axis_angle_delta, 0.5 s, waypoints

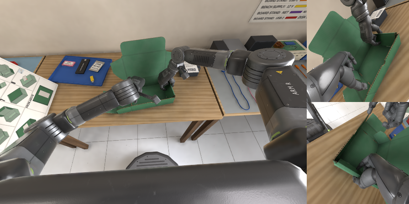R 510 -119 825, 5 -30 -95, -14 94 -30, 10, tips 15 30 123, 15 65 124, 7 45 62, -10 43 56, -22 42 51. L 431 48 902, 17 13 -98, -94 32 -12, 45, tips 15 0 125, 16 -76 108, 6 -44 74, -10 -40 66, -21 -39 59. Base. Head -3 58. Camera 68 -4 1404, 52 -3 -85, -6 -100 0

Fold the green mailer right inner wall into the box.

right position: -0.1 -0.3 -0.6; rotation: -0.94 0.27 -0.21 0.7; gripper: 0.0; thumb: 0.4 2.8 -1.1; index: 0.6 -3.0 -1.3; middle: 0.0 0.0 0.0; ring: 0.0 0.0 0.0; little: 0.0 -0.1 0.1
left position: 0.3 -5.5 0.9; rotation: 0.20 -0.27 -0.94 31.5; gripper: 2.2; thumb: 0.1 -2.1 -1.4; index: 0.1 0.7 -0.2; middle: 0.0 0.0 -0.1; ring: 0.0 0.0 -0.1; little: 0.0 0.0 -0.1
base: 0.0 0.0 0.0
